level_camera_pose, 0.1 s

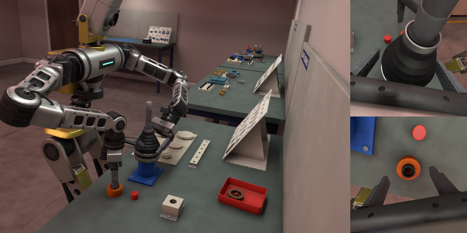R -173 566 857, 0 100 0, 18 0 -98, 80. L -71 501 983, -54 58 -61, -75 0 66, 110. Base. Camera 632, 2 35 94, 100 -7 0
R457641464500600500518500402080 L482625496446558439425500566110 B500500500

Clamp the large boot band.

hold
